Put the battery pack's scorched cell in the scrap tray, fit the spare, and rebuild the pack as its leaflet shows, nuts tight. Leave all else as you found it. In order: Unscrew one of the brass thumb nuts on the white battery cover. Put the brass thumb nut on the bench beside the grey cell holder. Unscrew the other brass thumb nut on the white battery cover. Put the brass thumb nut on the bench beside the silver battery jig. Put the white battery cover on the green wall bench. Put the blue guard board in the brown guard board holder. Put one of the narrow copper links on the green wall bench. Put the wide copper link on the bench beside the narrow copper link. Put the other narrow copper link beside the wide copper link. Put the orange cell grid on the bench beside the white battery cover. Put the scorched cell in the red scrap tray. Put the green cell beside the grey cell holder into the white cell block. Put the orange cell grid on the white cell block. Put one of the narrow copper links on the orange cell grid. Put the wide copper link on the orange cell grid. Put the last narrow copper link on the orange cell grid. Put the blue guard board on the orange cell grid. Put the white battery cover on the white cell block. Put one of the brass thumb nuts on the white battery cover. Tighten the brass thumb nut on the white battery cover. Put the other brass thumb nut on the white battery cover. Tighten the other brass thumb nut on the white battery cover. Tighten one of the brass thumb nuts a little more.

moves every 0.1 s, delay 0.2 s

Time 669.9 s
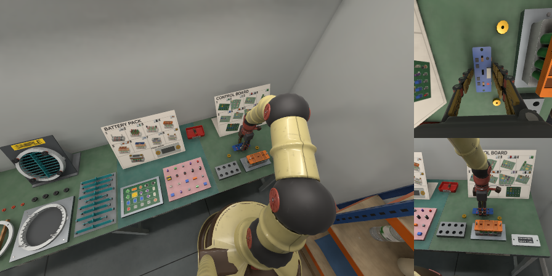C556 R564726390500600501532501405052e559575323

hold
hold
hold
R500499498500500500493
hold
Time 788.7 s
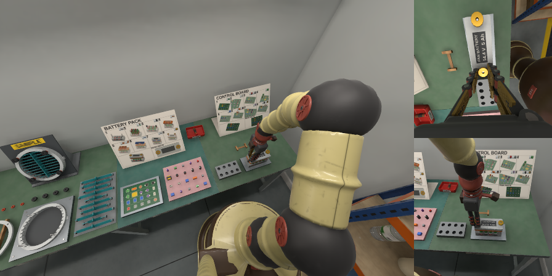C556 R571702358501600500506500400023e561547299

R501500499500554500500
R501500499501554500500
R500499498501554500500
R500499498500554500500
R500499498500554500500
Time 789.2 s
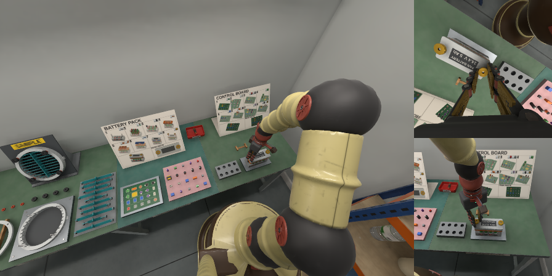C556 R571702358501600500423501437023e561547299

R500499498500555500500
R500499498500555500500
R500499498500554500500
R500499498500554500500
R500499498500554500500
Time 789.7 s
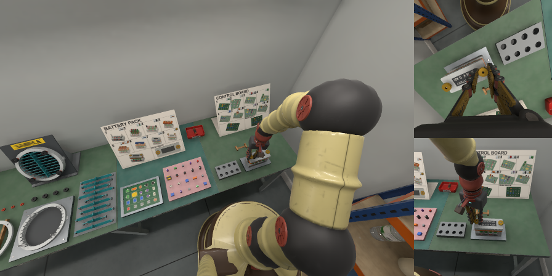C556 R571702359501600499404501527023e561547299

R499499498500554500500
R499499499500554500500
R499499499500554500500
R499499499500554500500
R499499499500554500500
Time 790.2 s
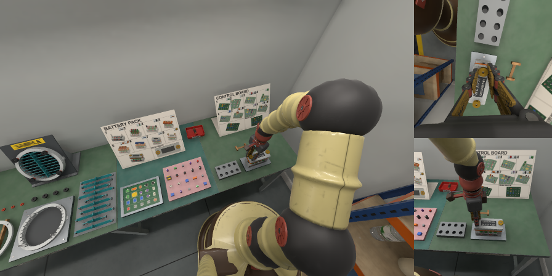C556 R572702358500600499465501594023e560547299

R499499500500554500500
R499499500500555500500
R499499500500555500500
R499499500500554500500
R499499500500554500500
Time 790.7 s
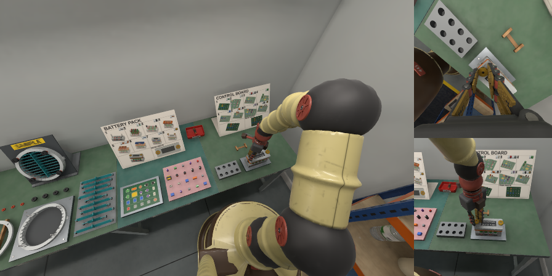C556 R572702358499600499557501582023e560547299

R500499500500552500500
R500499500500545500500
R500499500501534500500
R500499500501520500500
hold
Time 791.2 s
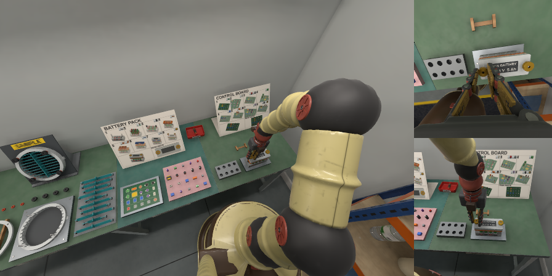C556 R572702357499600500599501510023e561547299

R500499500500502500500
hold
hold
R501499500500500500515
R501499500500500500512
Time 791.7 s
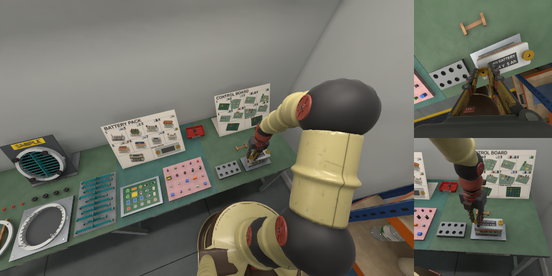C556 R572702357499600500600501498023e561547299

hold
hold
hold
hold
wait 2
R500498498500498500500
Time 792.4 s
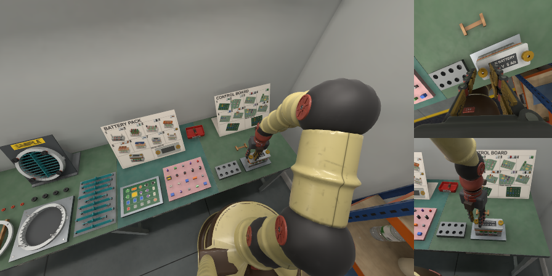C556 R572703357499600500600501498035e561547299

R500499499500488500500
R500499499500476500500
R500499499500462500500
R500498499500452500500
R500498499500447500500
